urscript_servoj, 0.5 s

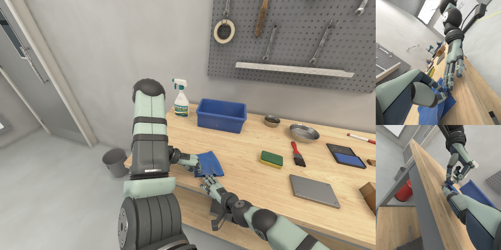R joints 91 -20 65 82 16 10 -73, 311 310 -27, -3 24 -97, 10 97 24, 25, tips 46 87 63, 23 121 81, 3 129 86, -15 122 82. L joints 152 51 -76 125 -76 -17 -100, 292 407 36, 35 -19 -92, -80 44 -40, 0, tips 13 -33 104, 14 -45 105, 6 -38 53, -8 -36 47. Torso joints 737. Camera 90 82 584, 35 72 -60, 90 -43 0
servoj([1.5809, -0.3519, 1.1365, 1.4361, 0.2805, 0.1725, -1.2770]) # right
rq_move(176) # right
set_thumb([0.046, 0.087, 0.063]) # right
set_index([0.023, 0.121, 0.081]) # right
set_middle([0.003, 0.129, 0.086]) # right
set_ring([-0.015, 0.122, 0.082]) # right
servoj([2.6612, 0.8955, -1.3271, 2.1766, -1.3212, -0.2993, -1.7412]) # left
rq_move(255) # left
set_thumb([0.013, -0.033, 0.104]) # left
set_index([0.014, -0.045, 0.105]) # left
set_middle([0.006, -0.038, 0.053]) # left
set_ring([-0.008, -0.036, 0.047]) # left
set_torso([0.737])

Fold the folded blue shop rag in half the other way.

servoj([1.5821, -0.3578, 1.1360, 1.4289, 0.2929, 0.1643, -1.2718]) # right
rq_move(185) # right
set_thumb([0.047, 0.087, 0.062]) # right
set_middle([0.004, 0.123, 0.091]) # right
set_ring([-0.015, 0.121, 0.082]) # right
servoj([2.6450, 0.9371, -1.2969, 2.1565, -1.2993, -0.2851, -1.7617]) # left
set_thumb([0.014, -0.042, 0.101]) # left
set_index([0.016, -0.036, 0.101]) # left
set_ring([-0.008, -0.036, 0.048]) # left
